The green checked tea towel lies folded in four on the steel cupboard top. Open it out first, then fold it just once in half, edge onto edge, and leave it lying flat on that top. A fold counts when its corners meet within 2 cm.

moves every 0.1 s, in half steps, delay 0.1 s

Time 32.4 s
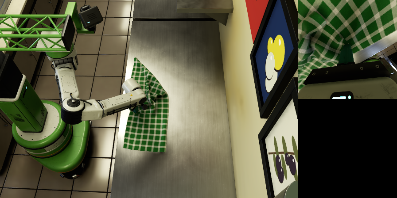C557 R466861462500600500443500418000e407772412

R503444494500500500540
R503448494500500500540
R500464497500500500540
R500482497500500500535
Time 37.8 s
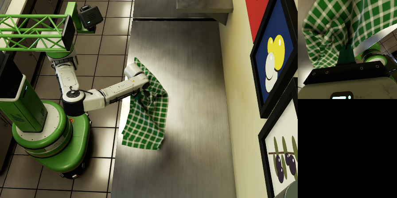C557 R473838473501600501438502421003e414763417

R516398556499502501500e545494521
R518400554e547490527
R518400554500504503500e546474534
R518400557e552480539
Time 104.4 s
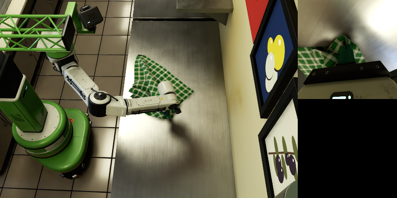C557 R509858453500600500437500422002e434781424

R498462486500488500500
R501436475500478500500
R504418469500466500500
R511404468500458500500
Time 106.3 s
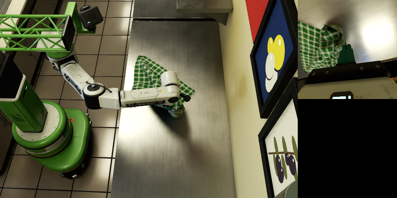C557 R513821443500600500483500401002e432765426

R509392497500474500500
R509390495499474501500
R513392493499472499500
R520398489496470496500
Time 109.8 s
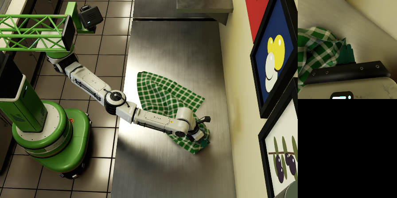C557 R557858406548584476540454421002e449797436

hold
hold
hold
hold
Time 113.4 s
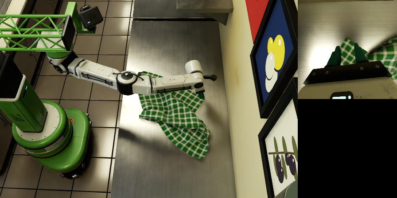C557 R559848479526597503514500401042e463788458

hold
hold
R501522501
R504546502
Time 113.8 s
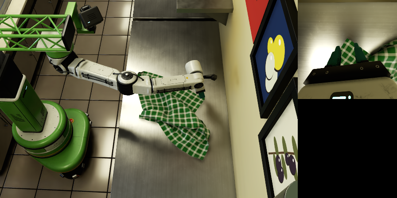C557 R559849479526596504514500401042e464789458

R507560502
R506556500
R501546499
R500528500500500500493
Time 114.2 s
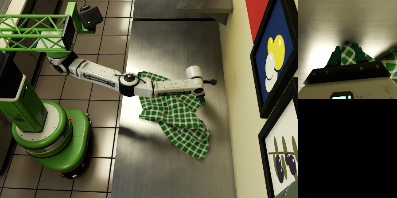C557 R560861479526597504514500401042e465796460

R499512501
R497504500500500500490
R496504501
R494504500
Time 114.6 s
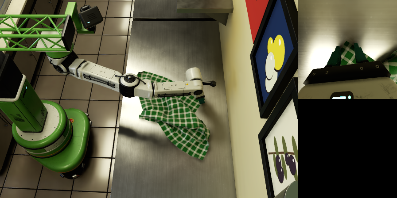C557 R560862479526597504514500401033e464796459

R496504498500500500490
R496504498500500500490
R496504498500500500490
R496504498501500501490
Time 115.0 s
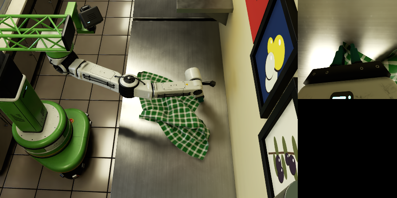C557 R559862479526596504514500401014e464796458

R496504498501500501495
R494504500500500500494
hold
R496504498
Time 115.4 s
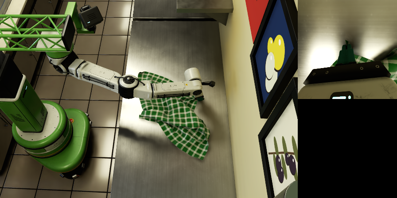C557 R558862479526596504514500401003e463796457

hold
hold
hold
R497486500
R492466500499498501500
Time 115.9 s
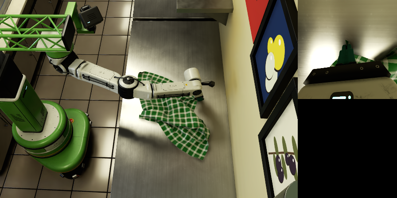C557 R558861479526597504515500401003e463795457

R487432501497496503500
R483408502496494504500
R480396505496492504500
R476394506496492504500
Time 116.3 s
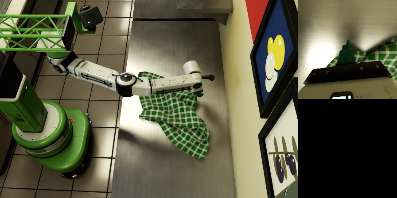C557 R555844480524597502519498402003e462785454

R474394510496492504500
R474394510497492506500
R474394510497492506500
R474394510496492504500
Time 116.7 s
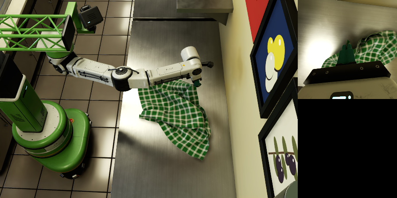C557 R549822482521598501524496403003e459772454

R473394512494492505500
R473396512496490504500
R471396510496490501500
R469396510497488500500
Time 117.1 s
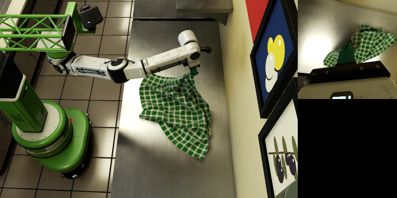C557 R544800484519598499531493405003e456760457

R467396514497486497500
R467396514497486494500
R464398514496486493500
R465398516495484494500e481460509
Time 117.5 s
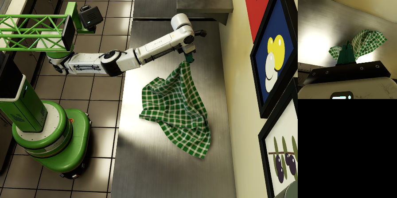C557 R536778487523597499540489409003e451749458

R465400516495484494500e491476511
R468406513497486494500e497484514
R474426510499490496500e500488514
R483450508497494497500e501492513
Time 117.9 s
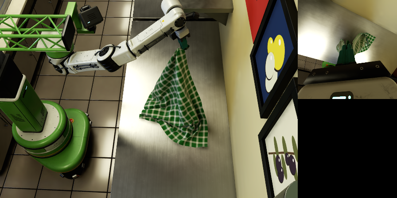C557 R530759489527596499549486414003e450744460

R491476503
R497492500
hold
hold
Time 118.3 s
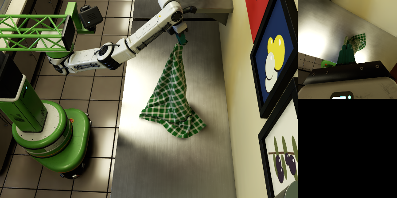C557 R529756490528596498549484414003e450744461

hold
hold
hold
hold
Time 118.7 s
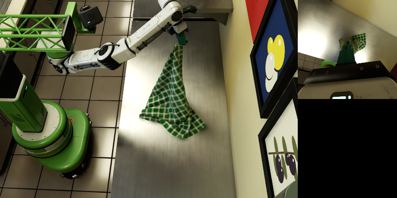C557 R529756490528596498549484414003e450744461

hold
hold
hold
hold
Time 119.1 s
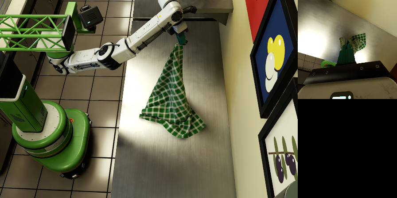C557 R529756490528596498549484414003e450744461

hold
hold
hold
hold
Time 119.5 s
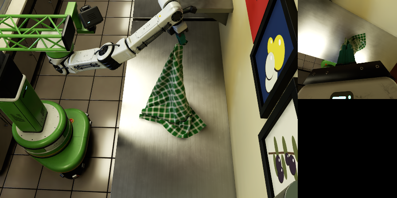C557 R529756490528596498549484414003e450744461

hold
hold
hold
hold
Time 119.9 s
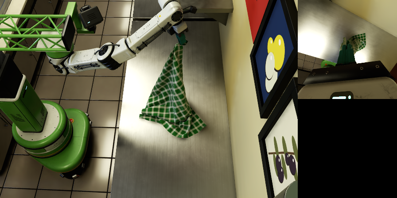C557 R529756490528596498549484414003e450744461

hold
hold
hold
hold
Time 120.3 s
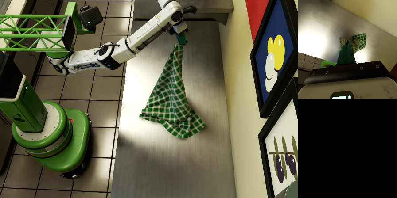C557 R529756490528596498549484414003e450744461

hold
hold
hold
hold
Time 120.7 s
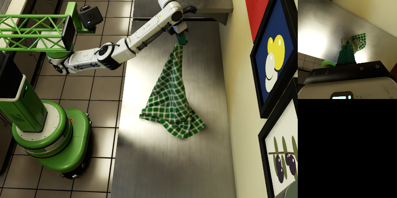C557 R529756490528596498549484414003e450744461

hold
hold
hold
hold
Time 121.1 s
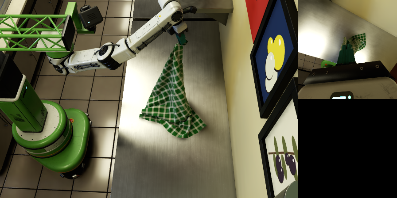C557 R529756490528596498549484414003e450744461

hold
hold
hold
hold
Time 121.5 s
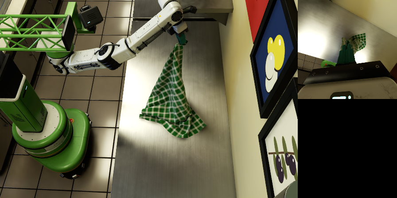C557 R529756490528596498549484414003e450744461

hold
hold
hold
hold
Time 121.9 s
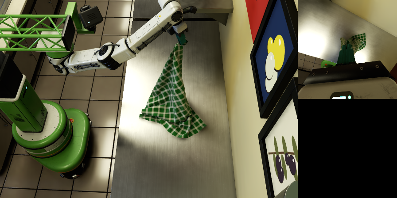C557 R529756490528596498549484414003e450744461

hold
hold
hold
hold
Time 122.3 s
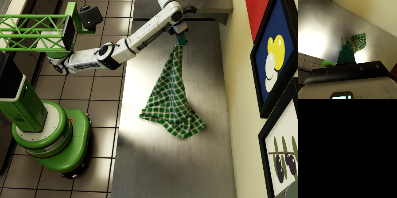C557 R529756490528596498549484414003e450744461

hold
hold
hold
hold
hold
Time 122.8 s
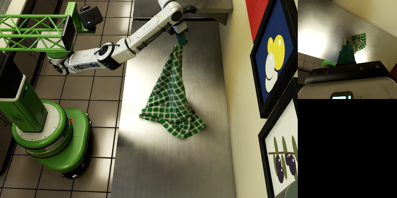C557 R529756490528596498549484414003e450744461

hold
hold
hold
hold
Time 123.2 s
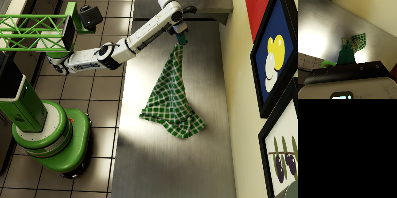C557 R529756490528596498549484414003e450744461

hold
hold
hold
R500494500
R500482500e500484500
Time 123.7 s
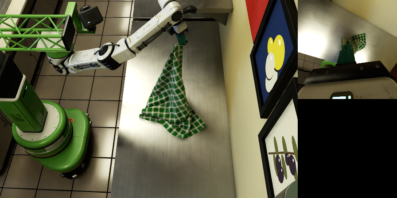C557 R529755490528596498549484414003e450744462

R499466501e501468499
R499452501e500456500
R500446500e500450506
R500446500e500450506
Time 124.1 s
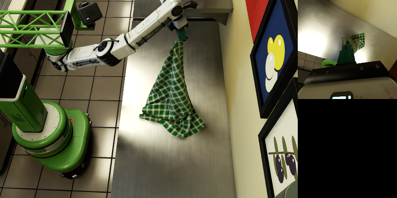C557 R529746490528596498549484414003e450735462

R500452500e500454503
R500456500e500458500
R500462500e499460496
R499474501e499468490
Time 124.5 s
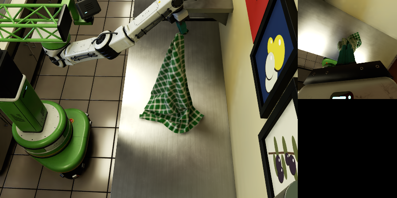C557 R529737490528596498549484414003e450726462

hold
R499498499
hold
hold
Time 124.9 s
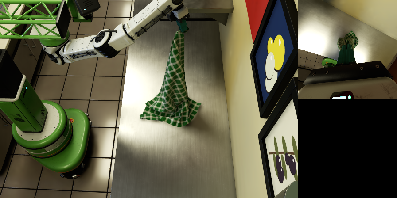C557 R529736490528596498549484414003e450724461

hold
hold
R490500507499492501500
R480504516496482501500
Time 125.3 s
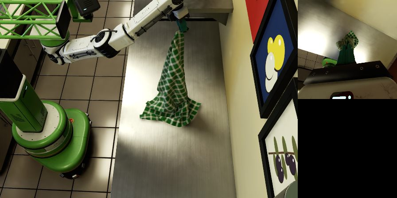C557 R528736490527596499551484416003e450724461

R464510528493470501500
R451512538490460501500
R443514542490454501500
R443514545490450501500
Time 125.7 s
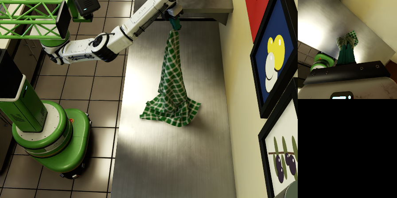C557 R519738497528596500572479433003e447725455

R443516545489450502500
R442516546490452504500
R442514546491452503500
R442514543490450501500
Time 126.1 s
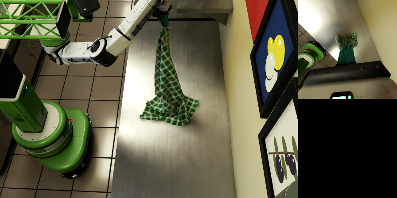C557 R507742507526596502590476465003e446727451

R442514543490450501500
R443516545490452501500
R443516545492454500500
R446514542492456500500
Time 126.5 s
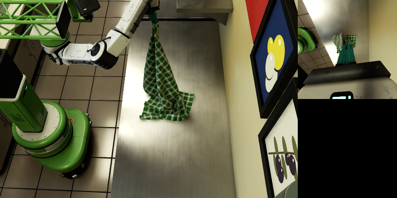C557 R495746516526597504597474500003e446729450

R459510533493464501500
R474506522494476500500
R485502511497488500500
hold
